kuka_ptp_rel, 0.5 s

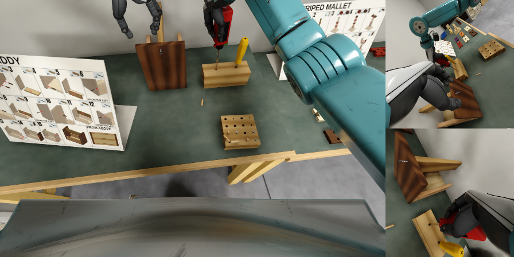R joints 77 0 -39 51 33 -85 1, 653 -74 1020, -11 -18 -98, 88 44 -18, 24, tips 12 23 124, 21 51 119, 4 74 125. L joints 110 40 -98 88 112 -56 -27, 552 132 1099, 8 3 -100, -36 93 0, 47, tips 15 -15 124, 21 -77 125, 4 -78 125. Torso joints 327. Base. Head 0 62. Camera 126 0 1364, 47 0 -88, 0 -100 0

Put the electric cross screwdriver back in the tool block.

R: PTP_REL {A1 -0.97, A2 0.09, A3 -0.18, A4 -0.11, A5 -0.30, A6 1.04, A7 -0.09}
R: GRIP(9.2)
R: SET_thumb({thumb_x -1.8, thumb_y -9.5, thumb_z 4.8})
R: SET_index({index_x 0.7, index_y 2.8, index_z 1.7})
R: SET_middle({middle_x -0.7, middle_y 3.4, middle_z 1.8})
